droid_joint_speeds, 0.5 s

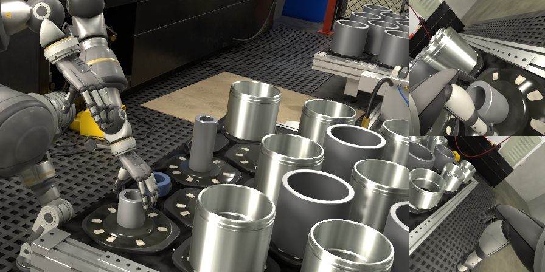R joints 19 29 -25 125 -1 -71 37, 520 -161 381, 0 0 -100, 100 0 0, 81, tips 13 -10 103, 18 89 104, 3 89 105, -11 90 102, -24 88 86. L joints 31 11 -42 48 -46 -15 76, 483 110 72, 0 -1 -100, -98 17 0, 81, tips 13 14 101, 18 -88 104, 3 -89 105, -11 -89 102, -23 -86 87. Torso joints 141. Camera 1155 -1104 833, -35 85 -38, 90 43 13

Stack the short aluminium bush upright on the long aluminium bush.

[0.00, 0.00, 0.00, 0.00, 0.00, 0.00, 0.00, 0.00, 0.000, 0.000, 0.000, 0.000, 0.000, 0.000, 0.000, 0.000, 0.000, 0.000, 0.000, 0.000, 0.000, 0.000, 0.000, 0.00, 0.00, 0.01, 0.00, -0.01, 0.00, 0.01, 0.05, 0.000, -0.009, 0.004, 0.000, 0.012, 0.001, 0.000, 0.016, 0.000, 0.000, 0.017, -0.001, 0.000, 0.005, 0.004, 0.000]
